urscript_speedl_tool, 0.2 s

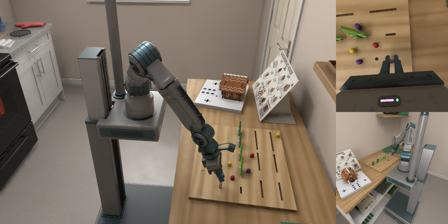R 206 906 899, 37 93 -6, -17 0 -99, 11. Base. Camera 984, -1 55 84, 100 1 0

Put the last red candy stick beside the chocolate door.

speedl(in_tool([0.026, -0.010, -0.074, 0.00, 0.00, 0.00]), a=5)
rq_move(236)
set_base([0.000, 0.000, 0.00])
